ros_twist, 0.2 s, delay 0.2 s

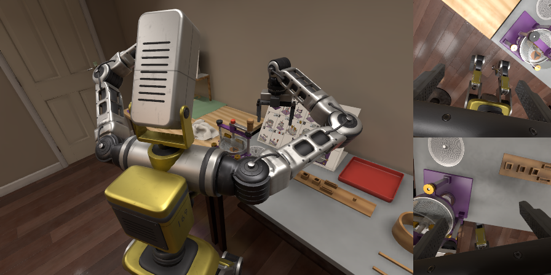R 454 -221 291, 0 0 -100, 0 -100 0, 110. L 375 150 437, 0 0 -100, 0 -100 0, 110. Base. Camera -313 -299 704, 75 38 -54, 40 -91 -10

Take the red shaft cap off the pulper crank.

right_twist: {linear: {x: 0.000, y: 0.000, z: 0.000}, angular: {x: 0.00, y: 0.00, z: 0.00}}
right_gripper: {position: 0.110}
left_twist: {linear: {x: 0.000, y: 0.000, z: 0.000}, angular: {x: 0.00, y: 0.00, z: 0.00}}
left_gripper: {position: 0.110}
cmd_vel: {linear: {x: 0.000, y: 0.000}, angular: {z: 0.15}}
